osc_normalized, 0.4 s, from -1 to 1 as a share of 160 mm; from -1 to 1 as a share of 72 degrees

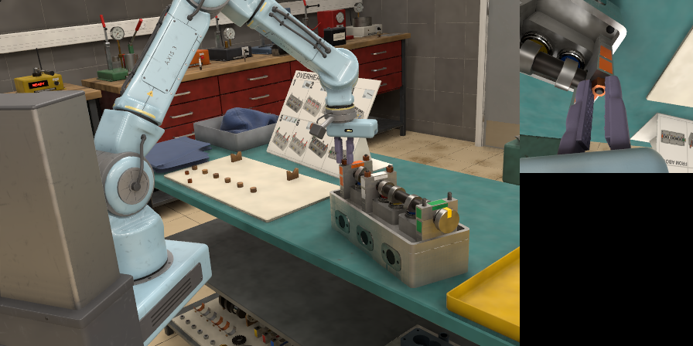R 445 -325 166, 0 0 -100, 8 100 0, 12. Base. Camera -688 -627 535, 87 39 -32, 38 -92 -9

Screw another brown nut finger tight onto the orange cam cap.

[0.018, -0.009, 0.000, 0.000, -0.001, -0.333, 0.99, 0.000, 0.000, 0.000]
